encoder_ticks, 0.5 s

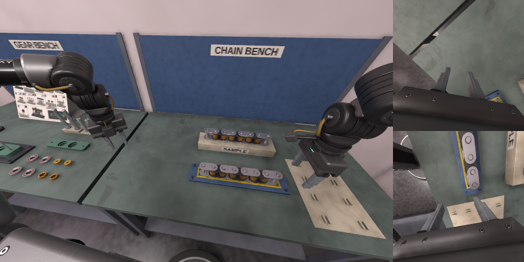R joints 128 39 -116 128 -72 22 82, 425 -266 185, -1 0 -100, 100 6 -1, 70. L joints 135 55 -131 121 -76 19 12, 430 404 171, 0 0 -100, 68 -73 0, 39. Torso joints 709. Base. Camera 133 17 563, 74 15 -66, 20 -98 0
3499,2493,723,3501,1231,2299,2980,70,3585,2678,556,3420,1183,2268,2179,39,709,0,0,2048

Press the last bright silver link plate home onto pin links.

done
